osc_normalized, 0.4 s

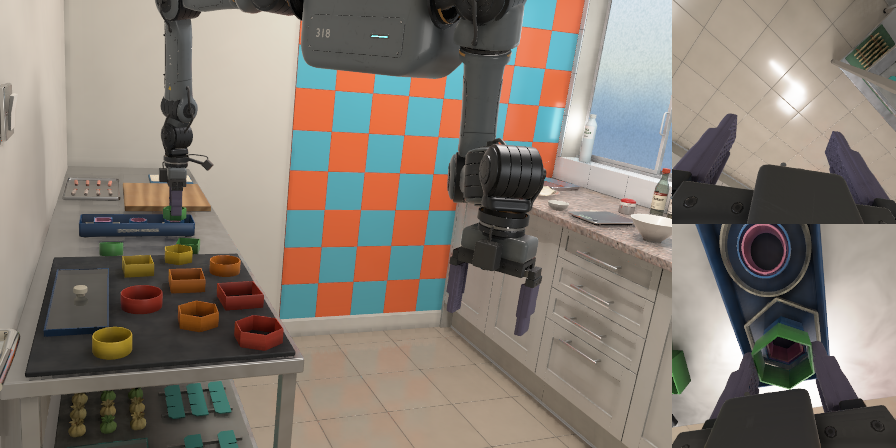R -20 -648 71, 0 1 -100, -55 -83 -1, 55. L 274 421 190, 0 0 -100, 0 -100 0, 94. Base. Camera 1080 726 524, -78 -57 -26, -61 79 9

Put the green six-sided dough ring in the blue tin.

[-0.002, -0.004, -0.022, 0.000, 0.000, 0.000, -0.11, 0.000, 0.000, 0.000, 0.000, 0.000, 0.000, -1.00, 0.000, 0.000, 0.000]
